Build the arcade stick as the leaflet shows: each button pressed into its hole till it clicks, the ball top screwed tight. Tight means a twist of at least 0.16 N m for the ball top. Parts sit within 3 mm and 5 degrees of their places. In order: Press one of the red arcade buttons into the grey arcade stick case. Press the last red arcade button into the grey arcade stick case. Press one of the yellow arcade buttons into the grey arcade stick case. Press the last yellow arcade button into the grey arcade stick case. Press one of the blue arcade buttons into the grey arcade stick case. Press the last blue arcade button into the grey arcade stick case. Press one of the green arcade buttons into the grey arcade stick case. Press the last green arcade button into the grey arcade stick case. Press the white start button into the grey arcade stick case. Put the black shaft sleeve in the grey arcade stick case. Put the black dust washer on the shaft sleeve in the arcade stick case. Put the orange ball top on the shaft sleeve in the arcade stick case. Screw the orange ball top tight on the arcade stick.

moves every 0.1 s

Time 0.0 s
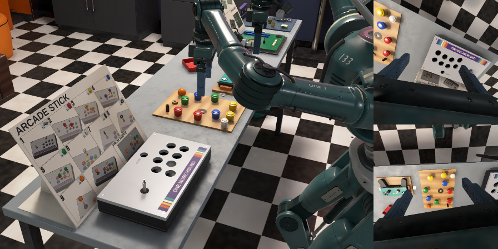C532 R564627572500600500480500402110e624566616 L517632508500600500480500402110e540598440

hold
B503498495
B509493483
B517485467
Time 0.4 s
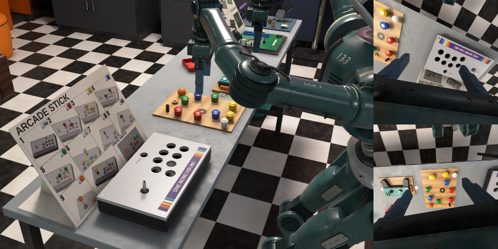C532 R565627576500600500477500403110e625566618 L515632513500600500477500403110e537598443

B526478452
B532472440
B536468431
B537466428
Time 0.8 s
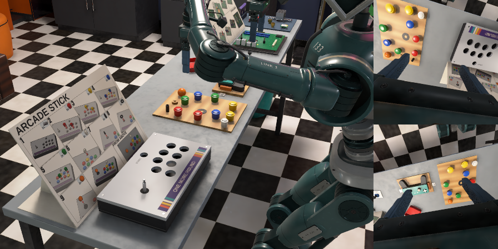C532 R568627599500600500462500407110e635566632 L510632545500600500462500407110e520598474

B537466429
B534469434
B530474442
B523480455
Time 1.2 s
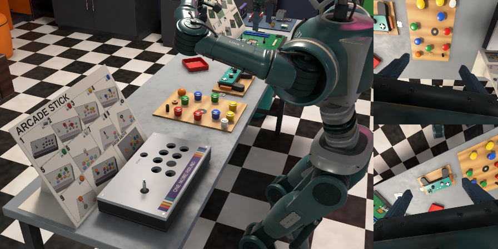C532 R577627628500600500445500417110e650566646 L510632586500600499445499416110e506598513

B515487471
hold
hold
hold
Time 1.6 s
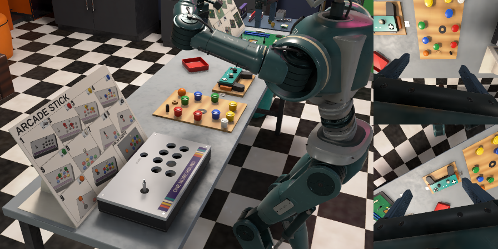C532 R581627634500600500441500419110e654566650 L511632595500600500441500419110e504598524

hold
hold
hold
hold
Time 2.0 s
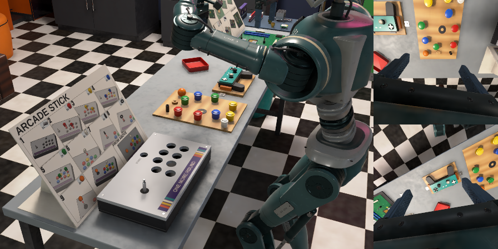C532 R581627634500600500441500419110e654566649 L511632595500600500441500419110e504598524

L501508495500496500460e498498493
L502517490500491500460e496498485
L503525483500487500460e493504479
L503531478500484500460e491512475
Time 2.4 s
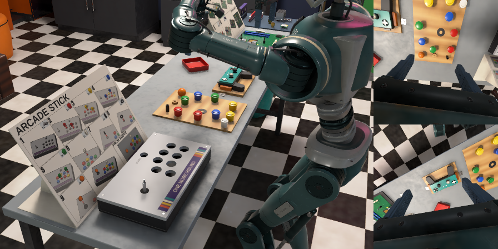C532 R581627634500600500441500419110e654566649 L512640590500600500453500412087e502598519

L503535477500482500460e491516475
L503536478500482500460e493514477
L504535478500482500466e494515477
L504534477500482499500e495516478
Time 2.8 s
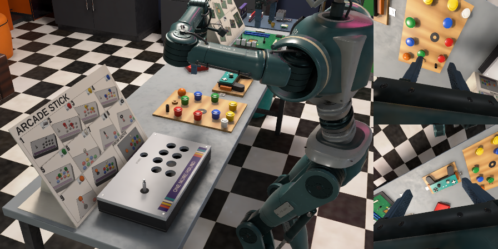C532 R581627634500600500441500419110e654566649 L514655581499600500478500403051e499604509

L504535477500482499500
L504535478500482500500
L504532482500483500500
L502528485500484500500e499518487
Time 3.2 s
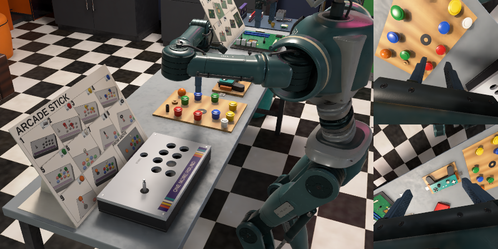C532 R581627634500600500441500419110e654566649 L515669573500600500503500400039e498611500

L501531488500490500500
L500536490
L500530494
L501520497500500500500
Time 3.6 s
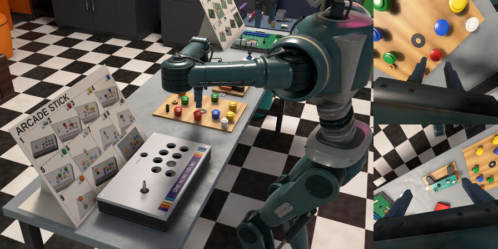C532 R581627634500600500441500419110e654566649 L515681569500600500509500400039e498618496

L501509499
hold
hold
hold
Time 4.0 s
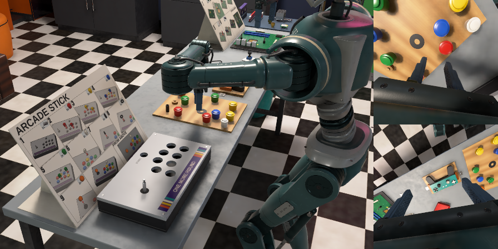C532 R581627634500600500441500419110e654566649 L516683569500600500509500400039e498619496

hold
L508502497
L515505493
L516506492
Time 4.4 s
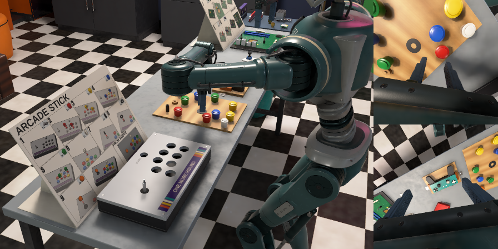C532 R581627634500600500441500419110e654566649 L520684567500600500509500400039e498620496

L513504493
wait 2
L500500500
hold
L501501500
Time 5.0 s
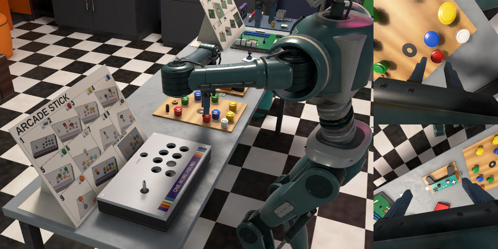C532 R581627634500600500441500419110e654566649 L522685566500600500509500400039e498621495

L502505499
L504510498
L503511498
L502510499
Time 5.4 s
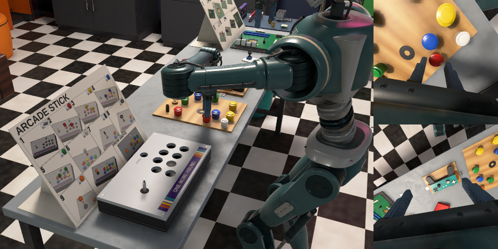C532 R581627634500600500441500419110e654566649 L523687565500600500509500400039e498622495

L500506500
hold
L500500500
L500500500500500500461
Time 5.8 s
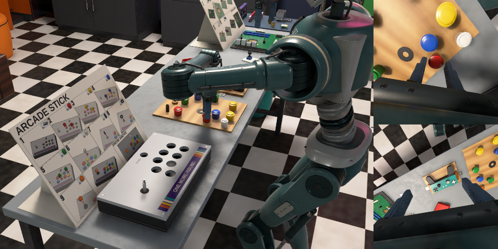C532 R581627634500600500441500419110e654566649 L523689565500600500509500400039e498623495

hold
L500500500
hold
hold
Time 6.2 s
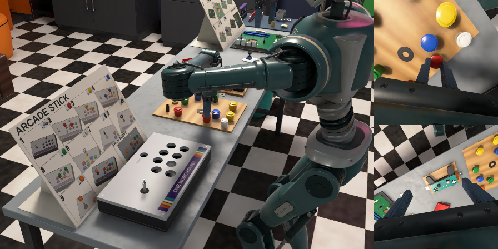C532 R581627634500600500441500419110e654566649 L523689565500600500509500400023e498623495

hold
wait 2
L500487500
L499474499
L497462493
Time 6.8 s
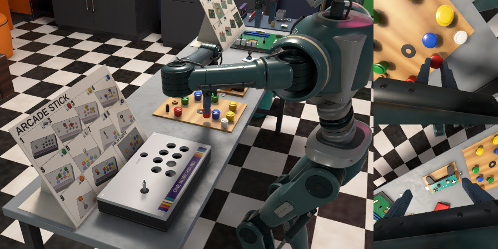C532 R581627634500600500441500419110e654566649 L523682565500600500509500400023e498621495

L493459484e501478481
Re500498499 L486469470e504482465
L481483458
L479495452
